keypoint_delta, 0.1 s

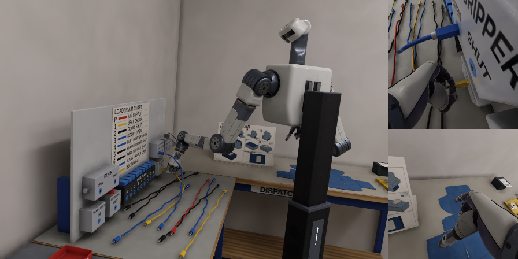R 674 346 2009, -23 93 28, 78 0 63, 72, tips 15 -12 123, 15 105 124, 6 43 74, -10 40 66, -22 39 60. L -119 533 1686, -35 89 29, 9 -28 96, 0, tips 17 -40 105, 20 -48 107, 7 -45 63, -10 -43 56, -22 -42 51. Base. Camera 574, 1 16 99, 100 -7 0

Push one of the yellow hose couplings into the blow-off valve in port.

R500500500503500503496500497t500500500i500500501m500500500r500500500l500500500 L500500500500500501500500501t500510501i498484500m500501506r501504506l501501505 B500500500
